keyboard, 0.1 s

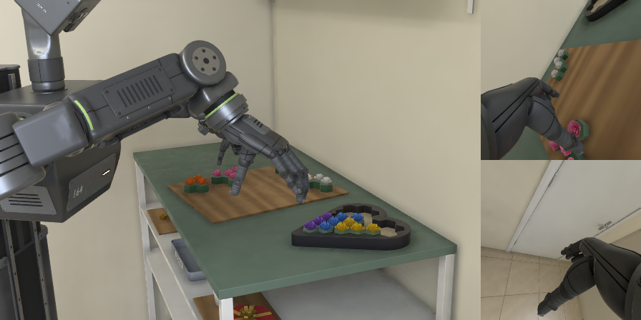R 29 294 839, 0 100 0, 97 0 -24, 81, tips 13 -10 103, 18 89 104, 3 89 105, -11 90 102, -24 88 86. L -33 509 1724, -1 99 15, -100 0 -6, 58, tips 12 9 104, 12 -87 105, 5 -36 62, -9 -34 55, -18 -33 49. Base. Camera 603, -1 28 96, 100 4 0

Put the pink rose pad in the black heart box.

L> a8 f3 w11 e1
